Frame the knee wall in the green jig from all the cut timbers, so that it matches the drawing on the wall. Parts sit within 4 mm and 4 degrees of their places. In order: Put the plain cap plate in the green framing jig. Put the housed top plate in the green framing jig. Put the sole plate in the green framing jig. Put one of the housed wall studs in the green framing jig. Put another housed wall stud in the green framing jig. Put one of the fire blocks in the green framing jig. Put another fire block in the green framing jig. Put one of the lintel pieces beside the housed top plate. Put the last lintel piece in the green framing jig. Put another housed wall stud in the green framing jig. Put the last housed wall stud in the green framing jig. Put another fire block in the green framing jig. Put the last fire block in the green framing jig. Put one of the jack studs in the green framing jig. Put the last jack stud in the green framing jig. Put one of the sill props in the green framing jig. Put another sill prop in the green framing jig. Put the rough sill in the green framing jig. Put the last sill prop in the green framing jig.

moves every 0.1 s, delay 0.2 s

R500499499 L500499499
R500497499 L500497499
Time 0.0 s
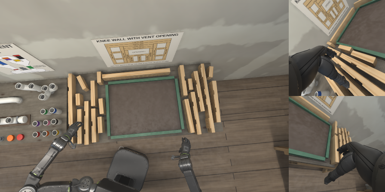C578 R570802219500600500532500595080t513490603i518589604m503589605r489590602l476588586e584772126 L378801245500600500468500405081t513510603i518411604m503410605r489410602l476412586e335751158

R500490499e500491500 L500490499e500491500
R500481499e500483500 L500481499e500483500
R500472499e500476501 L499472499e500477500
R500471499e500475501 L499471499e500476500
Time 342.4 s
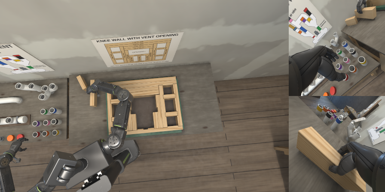C578 R383843327500600500401500485032t515517604i517562605m504561605r490561602l477559592e469771303 L280805218501600500502500400048t513491604i518430605m503431605r490430602l477428592e306769126

R501451499e507477500
R501463500
R501476500
Rt499537484
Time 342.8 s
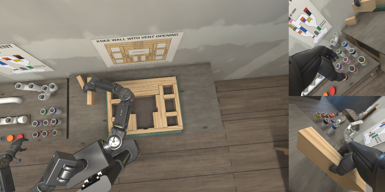C578 R383825327500600500401500485032t514517604i516562605m504561605r490561602l477559592e472763303 L280805218501600500502500400048t513491604i518430605m503431605r490430602l477428592e306769126

R501494499
hold
hold
hold
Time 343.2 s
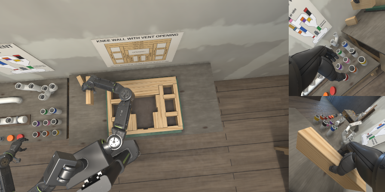C578 R383821327500600500401500485032t514517604i516562605m504561605r490561602l477560592e472762303 L280805218501600500502500400048t513491604i518430605m503431605r490430602l477428592e306769126

hold
B500500495
B499500487
B498500478
Rt499537485 B497500469
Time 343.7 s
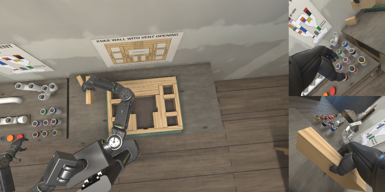C578 R384821327500600500401500485032t513517604i516562605m504561605r490561602l477560592e472762303 L280805219501600500501500400048t513491604i518430605m503431605r490430602l477428592e305769127

B497499460
B497499452
B496499444
B495500438
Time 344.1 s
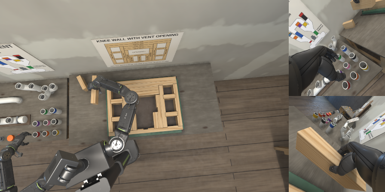C578 R397821329500600500400500494032t513517604i516561605m504561605r490561602l477560592e484762297 L284805230501600500492500400048t513491604i518430605m503431605r490430602l477428592e301769137

B495500433
B495499428
B494499424
B494500422
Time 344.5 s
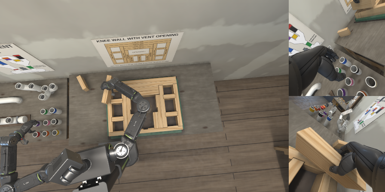C578 R425821329500600500401500513032t512517604i516561605m504561605r490561602l477560592e504762281 L295805253501600500474500404048t513491604i518430605m503431605r490430602l477428592e295769158

B494500421
Ri501479494 B494499420
B494499421
B494499423
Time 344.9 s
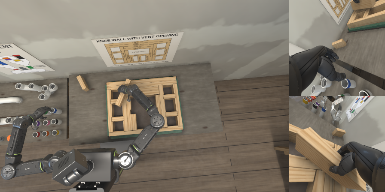C578 R465821319500600500408500539032t512517604i517561605m504561605r490561602l477560592e530762248 L319805281501600500449500414048t513491604i518430605m503431605r490430602l477428592e294769193

B494499426
B495500430
B495500435
Ri499481494l499498499 B496499440
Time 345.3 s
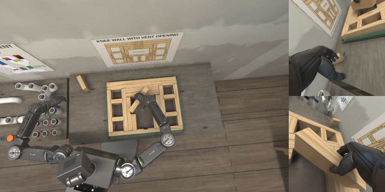C578 R492821305500600500418500557032t512516604i518561605m504561605r490561602l477560592e540762226 L342805298500600499432500427048t513491604i518430605m503431605r490430602l477428592e298769213

B496499447
B497500455
B497500464
B498500473
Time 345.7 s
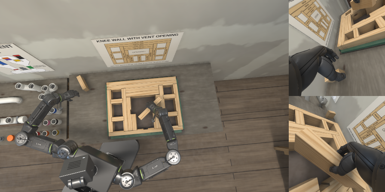C578 R516821286500600500431500573032t512516604i518561605m504561605r490561602l477561591e547762197 L368805309500600499419500442048t513491604i518430605m503431605r490430602l477428592e308769237

B498500481
B499500490
Rt501538484r500494498l501497500
hold
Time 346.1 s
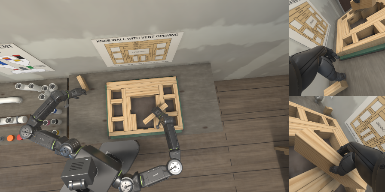C578 R524821277500600500437500578032t512516604i518561605m504561605r490561602l477561591e548762189 L377805312500600499415500448048t513491604i518430605m503431605r490430602l477428592e311769243

hold
hold
hold
R498498493501502500500
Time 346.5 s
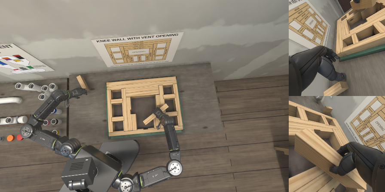C578 R524821277500600500437500578032t512517604i518561605m504561605r490561602l477561591e548762189 L377805312500600499414500448048t513491604i518430605m503431605r490430602l477428592e311769243

R495498486501505500500
R490498473503509501500
R485498462504513502500
R479498458505516502500t502538484r500495499
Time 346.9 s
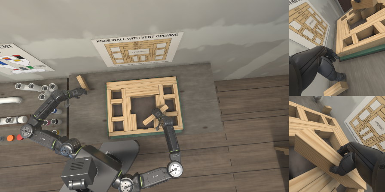C578 R522821274500600501441499581032t512517604i518561605m504561605r490561602l477561591e549761184 L377805312500600499414500448048t513491604i518430605m503431605r490430602l477428592e311769243

R475498463506517502500
R473498479507517503500
R472499498508517503500
R472499519509516503500
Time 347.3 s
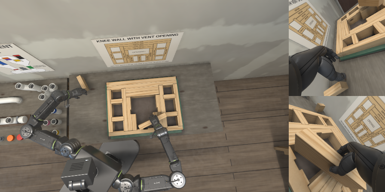C578 R514821262499600509459492591032t512517604i518561605m504561605r490561602l477561591e551760171 L377805312500600500414500448048t513491604i518430605m503431605r490430602l477428592e311769243

R472499536510515502500
R473499544511514501500e492519543
R474498544511513501500
R479497535509511500500
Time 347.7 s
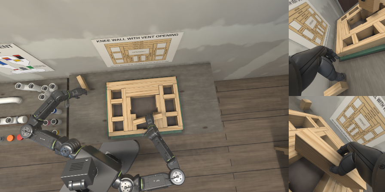C578 R506821270499598518474483595032t512517604i518561605m504561605r490561602l477560591e551763176 L377805312500600499415500448048t513491604i518430605m503431605r490430602l477428592e311769243

R485497524507508500500
R492497513
hold
hold
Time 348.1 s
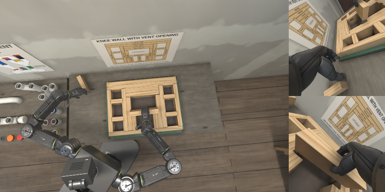C578 R499821282502596527486473595032t512517604i518561605m504561605r490561602l477560591e547770189 L377805312500600499414500448048t513491604i518430605m503431605r490430602l477428592e311769243

Rt503538484i499480494m500489496l499498500
hold
hold
hold
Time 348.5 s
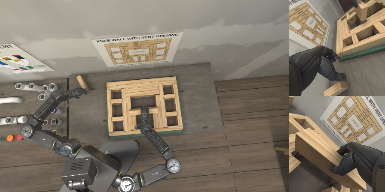C578 R499821283502596528487473595032t512517604i518561605m504561605r490561602l477560592e547770190 L377805312500600499415500448048t513491604i518430605m503431605r490430602l477428592e311769243

hold
R501498498
Rt503538484l501497500
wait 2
R501502498
R501505498
R501508497501500500500
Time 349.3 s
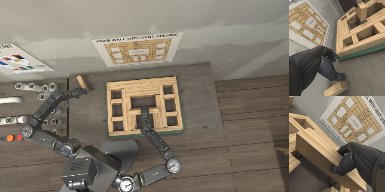C578 R499821283502596528486473595032t513516604i518561605m504561605r490561602l477560592e547771190 L377805312500600499414500448048t513491604i518430605m503431605r490430602l477428592e311769243

R501508497
R502509498
R502508499501499499500
R500505498
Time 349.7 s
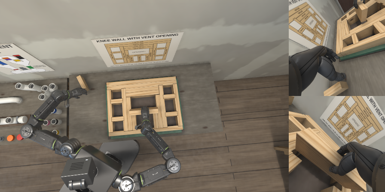C578 R499824283502596528487472595032t513516604i518561605m504561605r490561602l477560592e547773189 L377805312500600499414500448048t513491604i518430605m503431605r490430602l477428592e311769243

R498502498
R496499498
R496499498
R498500498500500502500
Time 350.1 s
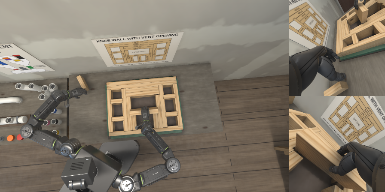C578 R499826283502596529485472595032t513516604i518561605m504561605r490561602l477560592e547774189 L377805312500600499414500448048t513491604i518430605m503431605r490430602l477428592e311769243

R501501497500500504500
R504503498500500505500
R504503498500500505500
R503502497
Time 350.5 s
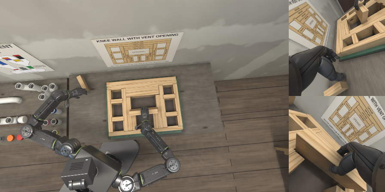C578 R499827282500596529486471595032t513516604i518561605m504561605r490561602l477560592e547775188 L377805312500600499414500448048t513491604i518430605m503431605r490430602l477428592e311769243

R502501495
R502500494
R502500493
R502500493
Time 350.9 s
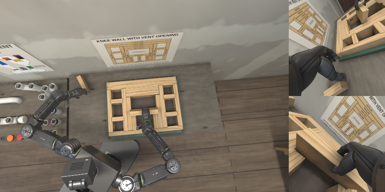C578 R500828282496596529487471595032t513516604i518561605m504561605r490561602l477560592e547776187 L377805312500600499414500448048t513491604i518430605m503431605r490430602l477428592e311769243

R502501494499500500500
R502502499494501500500
R501502505488501499500e495480524
R500503509483500499500
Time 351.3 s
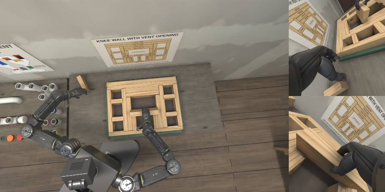C578 R500829281496596529487471595032t513517605i518561605m504561605r490561602l477559592e547775186 L377805312501600499415500448048t513491604i518430605m503431605r490430602l477428592e311769243

R499503511482500498500
R499503511481500498500
R499502510483500498500
R500501506488500499500
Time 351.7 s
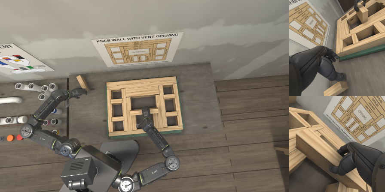C578 R500830284498599512487488598032t513517604i518561605m504561605r490561602l477560592e544767197 L377805312500600499415500448048t513491604i518430605m503431605r490430602l477428592e311769243

hold
R500499499497501500500
R500498498
Rr501494499l500498500
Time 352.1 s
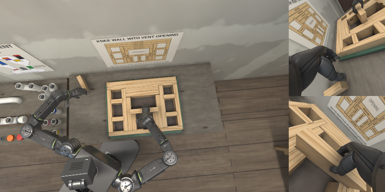C578 R500831286499600499487501599032t513517604i518561605m504561605r490561602l477560592e542765202 L377805312500600499414500448048t513491604i518430605m503431605r490430602l477428592e311769243

hold
R501501498
R502507499
R502514499
R502520500
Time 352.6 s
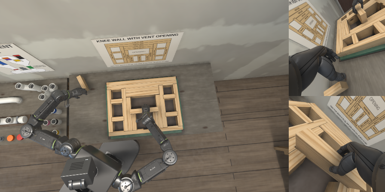C578 R500831286499600498487502599032t513517604i518561605m504561605r490561602l477560592e542765203 L377805312500600499415500448048t513491604i518430605m503431605r490430602l477428592e311769243

R502522500
R501523500
R501523500
R501523500e495513505
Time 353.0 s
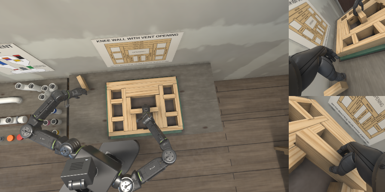C578 R500838287499600498487502599032t513517604i518561605m504561605r490561602l477560592e540770204 L377805312500600499415500448048t513491604i518430605m503431605r490430602l477428592e311769243

R501520500e495509506
R501515499
R501510499
R501506499
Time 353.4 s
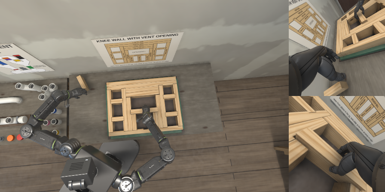C578 R500846287499600497487503599032t513516604i518561605m504561605r490561602l477560592e539773205 L377805312500600499414500448048t513491604i518430605m503431605r490430602l477428592e311769243

R501504499
hold
hold
hold
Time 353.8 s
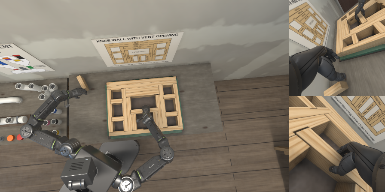C578 R500849287499600497487503599032t513516604i518561605m504561605r490561602l477560592e539774205 L377805312500600499415500448048t513491604i518430605m503431605r490430602l477428592e311769243

R500500500t500521495i499490498m500495499r500497499l500499500 L498503504
R500499500t501500500i500499500m500499500r500499500l500499500 L494507511
Rt500499500i500501500m500501500r500501500l500501500 L487514523
R500497499t500499500i500502500m500502500r500502500l500502500 L480521534500501500500
R500493499t500500499i500502500m500503500r500503500l500503500 L476526542
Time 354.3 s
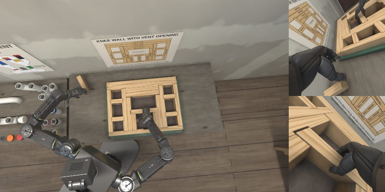C578 R500849287499600497487502599035t513514605i518562606m504561605r490561602l477560592e538774206 L376807314501600499414500448048t513491604i518430605m503431605r490430602l477428592e312768245

R500488499t500499500i500503500m500503500r500503500l500504500 L474529547
R500483499t500493499i500508500m500508500r500508500l500507500 L472529549
R500478498t500493500i500507500l500509500 L470528549502500501500
R500468498501500500500t500496500i500503500m500503500r500504500 L470527548
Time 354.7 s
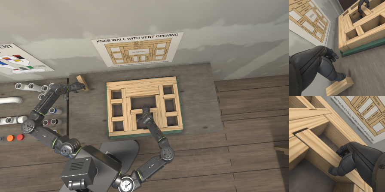C578 R500847287499600498487502599039t513512604i518564606m504564605r490564602l477563592e539774205 L369815327501600498414500449048t513491604i518430605m503431605r490430602l477428592e315766252

R501459495502500500500t500501500 L472526545502501501500
R508457487502500499500r499500500e511475484 L477528538
R515461477502501499500 L484531529
R525471464 L490534517
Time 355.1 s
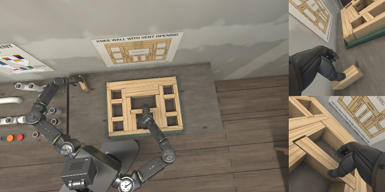C578 R500835287499600499488501599049t513507604i518570606m504570605r490570602l477572592e542766202 L358826346501600499413500450048t513491604i518430605m503431605r490430602l477428592e326762268

R533478454500502500500 L495532508
R537483448499503501500 L499526502
R538484446499503501500e515490438 L500519499
R538484446499503500500e510490437 Le504509503
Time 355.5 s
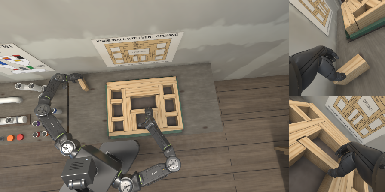C578 R509825275500600501489499599048t513508604i518569606m504570605r489570602l477572592e549761185 L354838353501600499413500450048t513491604i518430605m503431605r490430602l477428592e333766275

R539484446499503500500
R539484446499503500500 L500501498
R540483447
R540484446499503500500 L501499499
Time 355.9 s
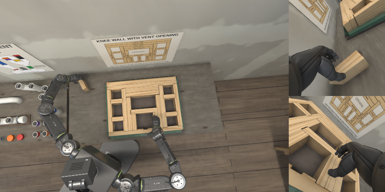C578 R523820257500600501493499600048t513508604i518569606m504570605r489570602l477572592e551759162 L354841353501600500413500450048t513491604i518430605m503431605r490430602l477428592e333768275

R539484445
R539484445499503500500
R539483445500503501500
R540483445500503501500
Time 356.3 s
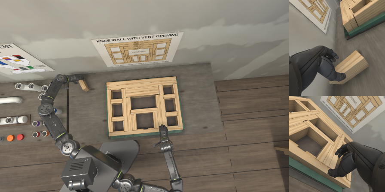C578 R535815241500600501496499600048t513508604i518569606m504570605r489570602l477572592e549760144 L354842353500600500413500450048t513491604i518430605m503431605r490430602l477428592e333768275

R540484445499503500500
R539485446499503500500e475511462
R537487449499503500500e477514469
R529491458e482510477
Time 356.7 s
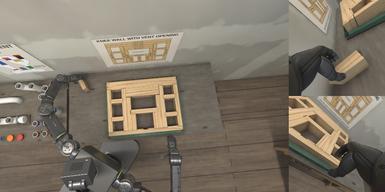C578 R548809222500600501499499600048t513509604i518569606m504570605r489570602l477572592e540763125 L354841353500600500413500450048t513491604i518430605m503431605r490430602l477428592e333768276

R520494470e488507486
R511497483
R505498492
hold
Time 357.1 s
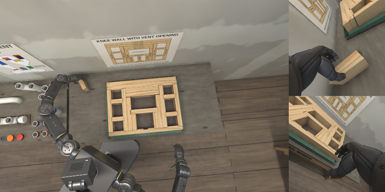C578 R559805207500600501502499600048t513508604i518569606m504570605r489570602l477572592e533768115 L354841352500600500413500450048t513491604i518430605m503431605r490430602l477428592e333768276

hold
hold
L500501499
L500505499
L500511499499500501500
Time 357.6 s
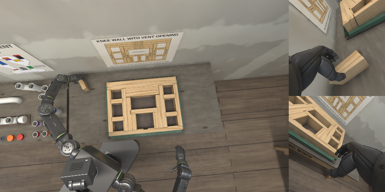C578 R560805206500600500502500600048t513509604i518569606m504570605r489570602l477572592e533768115 L354842353500600500413500450048t513491604i518430605m503431605r490430602l477428592e333768276

L500516498e505512502
L500519498e505516501
L501519498
L500516499
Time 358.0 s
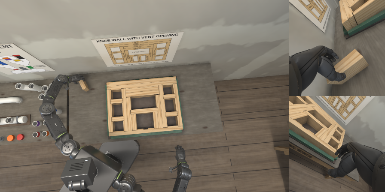C578 R560805206500600500502500600048t513508604i518569606m504570605r489570602l477572592e533768115 L354846352500600499413499450048t513491604i518430605m503431605r490430602l477428592e335772277

L500511500
hold
hold
hold
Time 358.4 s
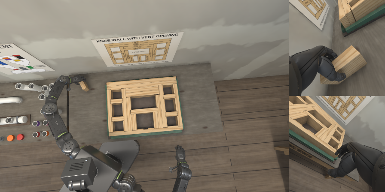C578 R560805206500600500502500600048t513508604i518569606m504570605r489570602l477572592e533768115 L354851352500600499413499450048t513491604i518430605m503431605r490430602l477428592e337775277

L499499499
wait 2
Lt500495500i500505500m500505500r500505500l500504500
hold
Lt500495500i500505500m500505500r500505500l499504500
Lt500496500i500505500m500505500r500505500l499504500
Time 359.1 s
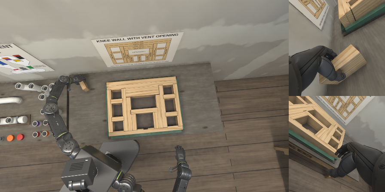C578 R560805206500600500502500600048t513508604i518569606m504570605r489570602l477572592e533768115 L354851352499600499413499450043t513489604i518433605m503433605r490433602l478431592e337775277

Lt500496500i500505500m501500500r500505500l500504500
Lt500500501i500506500m500499500r500505500l500504500
Lt500493499i500504499m500502499r500501500l500505500
Lt502477494i499510497m500507498r500503499e499504498
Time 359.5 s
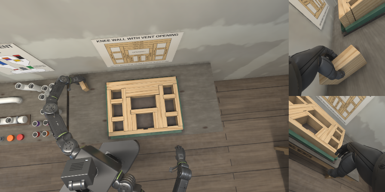C578 R560805206500600500502500600048t513509604i518569606m504570605r489570602l477572592e533768115 L354851353499600499413499450036t513486604i518437606m503437605r490437602l477435592e337775277

Lt503464487i499516495m500510497r500505499
Lt504463485i499519494m500510497l500502500
Lt503464485i500521494m500512497
Li500522494r501506499l501503500
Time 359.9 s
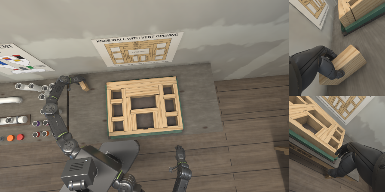C578 R560805206500600500502500600048t513509604i518569606m504570605r489570602l477572592e533768115 L354851352499600499413499450033t513483604i517438605m503438605r489438602l477439592e337776277

L500496499
L500492499500502500500
L500484499500503500500
L499474499500504500500
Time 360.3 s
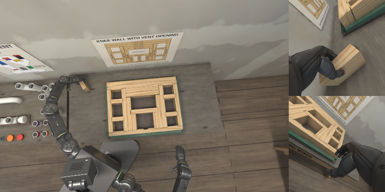C578 R560805206500600500502500600048t513509604i518569606m504570605r489570602l477572592e533768115 L354851352499600499413499450032t515483604i518438605m503439605r490439602l477441592e336776277

L499461498500504499500
L499451498t500464485l500502499
L500445498
L500444499
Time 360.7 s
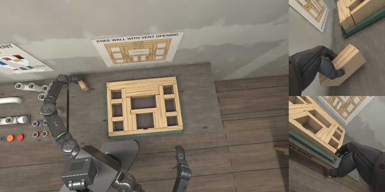C578 R560805206500600500502500600048t513509604i518569606m504570605r489570602l477572592e533768115 L354842352500600499411499454032t515483604i518438605m503439605r490440602l477441592e333771275

L499451499
L499462499500500500500
L500476499t499464485m501511497
L500487499
